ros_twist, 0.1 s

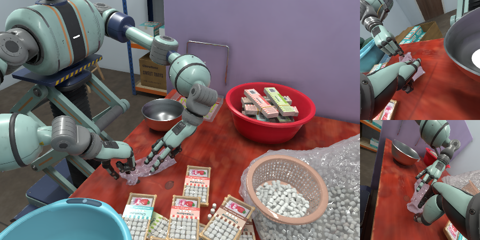R 448 -282 26, 5 5 -100, 61 79 7, 8, tips 15 30 125, 15 63 126, 6 44 74, -10 40 66. L 552 -130 -5, 9 8 -99, 61 78 12, 0, tips 56 -103 75, 27 -145 95, 6 -40 64, -17 -146 97. Camera 816 -736 575, -32 77 -55, 92 39 0

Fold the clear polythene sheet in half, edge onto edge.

right_twist: {linear: {x: 0.000, y: 0.000, z: -0.037}, angular: {x: 0.00, y: 0.00, z: 0.00}}
right_gripper: {position: 0.009}
right_thumb: {thumb_x: 0.000, thumb_y: 0.000, thumb_z: 0.000}
right_index: {index_x: 0.000, index_y: 0.000, index_z: 0.000}
right_middle: {middle_x: 0.000, middle_y: 0.000, middle_z: 0.000}
right_ring: {ring_x: 0.000, ring_y: 0.000, ring_z: 0.000}
left_twist: {linear: {x: 0.000, y: 0.000, z: 0.000}, angular: {x: 0.00, y: 0.00, z: 0.00}}
left_gripper: {position: 0.001}
left_thumb: {thumb_x: 0.000, thumb_y: 0.000, thumb_z: 0.000}
left_index: {index_x: 0.000, index_y: 0.000, index_z: 0.000}
left_middle: {middle_x: 0.000, middle_y: 0.000, middle_z: 0.000}
left_ring: {ring_x: 0.000, ring_y: 0.000, ring_z: 0.000}
